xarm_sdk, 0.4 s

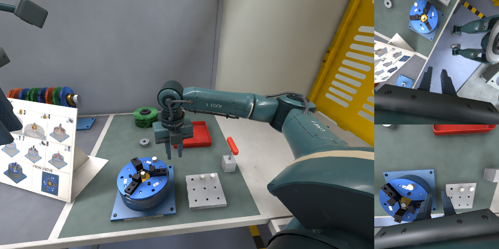R 446 -264 122, 0 0 -100, -36 -93 0, 25. L 398 31 379, 0 0 -100, -96 27 0, 22. Base. Head -37 34. Camera 100 -53 516, 66 -50 -57, -60 -80 0
right.set_servo_cartesian([446.3, -263.6, 122.2, -179.9, -0.1, -20.9])
right.set_gripper_position(190)
left.set_servo_cartesian([398.5, 31.3, 379.5, -179.9, 0.0, -105.5])
left.set_gripper_position(169)
base.move(0.0, 0.0, 0.0)
head.move(-37.1, 34.5)

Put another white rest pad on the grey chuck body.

right.set_servo_cartesian([383.9, -321.8, 80.7, -180.0, 0.3, -20.9])
left.set_servo_cartesian([398.6, 31.1, 379.3, -179.8, 0.1, -105.5])
base.move(0.1, -0.2, 0.0)
